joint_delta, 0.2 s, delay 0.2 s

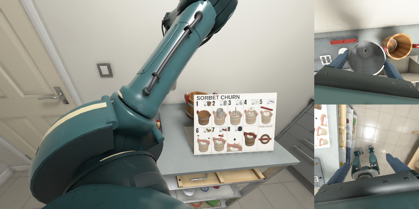R joints 111 30 -66 107 -60 115 -93, 337 -104 376, 0 0 -100, 0 -100 0, 110. L joints 134 5 107 73 -134 -76 -21, 420 582 346, 13 16 -98, 75 -66 -1, 95. Torso joints 455. Base. Head 62 35. Camera 71 78 511, 39 73 -57, 88 -47 0

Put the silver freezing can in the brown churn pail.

R500501500501500500500500 L444497551322516436575490 B500500500
